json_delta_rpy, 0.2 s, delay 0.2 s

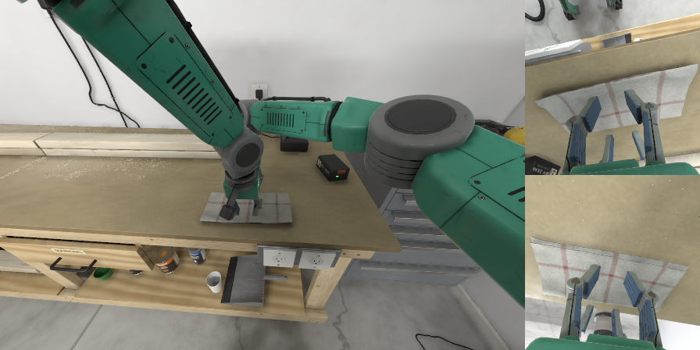R 545 78 923, -18 0 -98, 2 -100 0, 38. L 449 75 923, 17 1 -99, -3 100 0, 38. Base. Camera 131 7 1281, 80 6 -60, 7 -100 0

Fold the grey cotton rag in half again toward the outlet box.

{"right": {"position": {"x": -0.8, "y": 2.9, "z": -12.4}, "rotation": {"roll": -0.1, "pitch": 0.1, "yaw": 1.0}}, "left": {"position": {"x": 2.0, "y": 1.4, "z": -12.4}, "rotation": {"roll": 0.0, "pitch": -0.5, "yaw": 0.5}}}
